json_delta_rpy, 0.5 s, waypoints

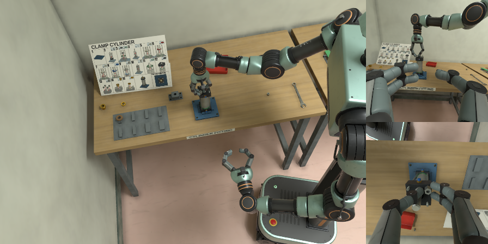R 629 -225 1045, 0 -1 -100, 91 42 0, 13, tips 0 -16 146, 12 15 147, -12 15 147. L 422 94 1080, 37 -92 11, -93 -37 0, 29, tips 0 24 129, 12 -23 131, -12 -23 131. Base. Camera 395 754 2317, 19 -52 -84, -97 -21 -9

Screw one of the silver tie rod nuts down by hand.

{"right": {"position": {"x": 0.1, "y": 0.2, "z": 0.1}, "rotation": {"roll": 0.0, "pitch": -0.1, "yaw": -0.2}, "grip": 0.01, "thumb": {"thumb_x": 0.0, "thumb_y": 3.8, "thumb_z": 0.1}, "index": {"index_x": 0.0, "index_y": -9.9, "index_z": 0.2}, "middle": {"middle_x": 0.0, "middle_y": -6.5, "middle_z": -0.7}}, "left": {"position": {"x": 0.1, "y": -0.1, "z": 0.0}, "thumb": {"thumb_x": 0.0, "thumb_y": 0.1, "thumb_z": 0.0}, "index": {"index_x": 0.0, "index_y": 0.6, "index_z": 0.2}, "middle": {"middle_x": 0.0, "middle_y": 0.1, "middle_z": -0.4}}, "base": {"forward": -0.1, "left": 0.0, "turn_left": 0.0}}
